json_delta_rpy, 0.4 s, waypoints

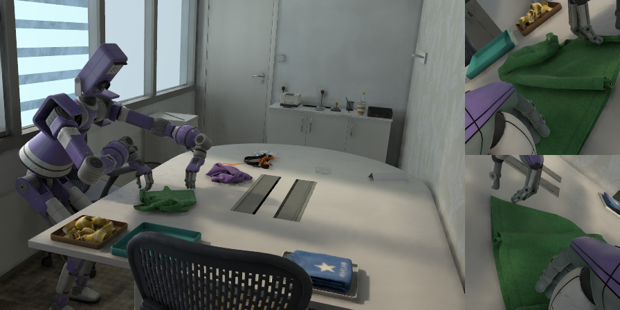R 422 -44 38, 0 0 -100, 98 -20 0, 31, tips 15 24 124, 21 70 125, 4 70 125, -13 71 121. L 620 70 40, 0 0 -100, 8 100 0, 31, tips 15 -24 125, 21 -70 125, 4 -70 125, -12 -71 122. Base. Camera 1306 -2013 782, -22 94 -26, 97 24 6

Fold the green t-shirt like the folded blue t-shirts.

{"right": {"position": {"x": 2.9, "y": -3.4, "z": -20.0}, "rotation": {"roll": 0.0, "pitch": 0.1, "yaw": 0.2}, "thumb": {"thumb_x": 0.1, "thumb_y": -0.2, "thumb_z": 0.0}, "index": {"index_x": 0.0, "index_y": 0.2, "index_z": 0.0}, "middle": {"middle_x": 0.0, "middle_y": 0.9, "middle_z": 0.2}}, "left": {"position": {"x": 2.4, "y": -1.5, "z": -20.0}, "rotation": {"roll": 0.0, "pitch": -0.1, "yaw": 0.2}, "thumb": {"thumb_x": 0.1, "thumb_y": 0.3, "thumb_z": 0.1}, "index": {"index_x": 0.0, "index_y": -0.2, "index_z": 0.0}, "middle": {"middle_x": 0.0, "middle_y": 0.8, "middle_z": -0.5}, "ring": {"ring_x": 0.0, "ring_y": 0.1, "ring_z": 0.0}}, "base": {"forward": -0.2, "left": 0.2, "turn_left": 0.0}}
